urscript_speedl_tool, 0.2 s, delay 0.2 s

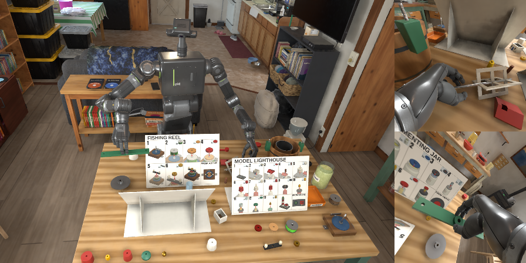R -306 871 1024, 0 100 -5, 6 -5 -100, 20, tips 14 27 124, 24 61 125, 7 64 125, -10 43 56, -22 42 51. L 377 1121 1287, -46 77 -45, -69 0 72, 21, tips 15 -29 125, 24 -65 126, 6 -65 125, -10 -40 66, -22 -39 60. Base. Camera 1161, 3 58 81, 100 -6 0

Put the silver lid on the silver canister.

speedl(in_tool([0.000, 0.000, 0.000, 0.00, 0.00, 0.00]), a=5) # right
rq_move(240) # right
set_thumb([0.000, 0.000, 0.000]) # right
set_index([0.000, 0.000, 0.000]) # right
set_middle([0.000, 0.000, 0.000]) # right
set_ring([0.000, 0.000, 0.000]) # right
set_little([0.000, 0.000, 0.000]) # right
speedl(in_tool([-0.011, -0.013, -0.002, -0.16, 0.00, 0.22]), a=5) # left
rq_move(199) # left
set_thumb([0.000, 0.000, 0.000]) # left
set_index([0.000, 0.000, 0.000]) # left
set_middle([0.000, 0.000, 0.000]) # left
set_ring([0.000, 0.000, 0.000]) # left
set_little([0.000, 0.000, 0.000]) # left
set_base([0.000, 0.000, 0.00])
